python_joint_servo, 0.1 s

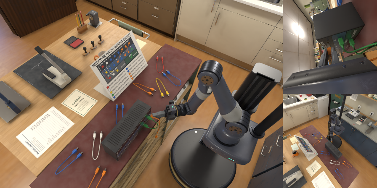R joints 83 45 125 139 83 96, 259 -411 989, 74 -67 0, 0 0 -100, 13. Torso joints 494. Base. Camera 767 -166 2005, -48 -32 -82, -56 83 0
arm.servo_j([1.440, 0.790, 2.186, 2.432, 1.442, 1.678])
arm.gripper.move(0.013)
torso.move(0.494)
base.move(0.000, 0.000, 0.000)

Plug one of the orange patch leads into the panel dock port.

arm.servo_j([1.442, 0.791, 2.187, 2.429, 1.444, 1.677])
arm.gripper.move(0.000)
